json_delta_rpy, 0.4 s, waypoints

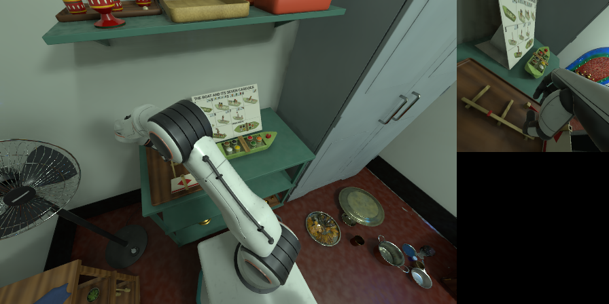R 612 181 106, 0 -1 -100, 2 -100 1, 20, tips 24 38 154, 24 96 157, 9 62 105, -14 57 94, -30 55 84. Base. Camera 15 131 788, 61 -23 -76, -35 -94 0

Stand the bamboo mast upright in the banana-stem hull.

{"arm": {"position": {"x": -1.5, "y": 47.6, "z": -18.1}, "rotation": {"roll": 0.6, "pitch": 0.0, "yaw": 0.1}, "thumb": {"thumb_x": -0.8, "thumb_y": -0.1, "thumb_z": 0.1}, "index": {"index_x": 0.0, "index_y": -0.1, "index_z": -0.1}, "middle": {"middle_x": 0.0, "middle_y": 0.1, "middle_z": 0.2}, "ring": {"ring_x": 0.0, "ring_y": -0.6, "ring_z": -0.8}, "little": {"little_x": 0.2, "little_y": 0.0, "little_z": 0.1}}, "base": {"forward": 0.1, "left": -0.1, "turn_left": 0.0}}
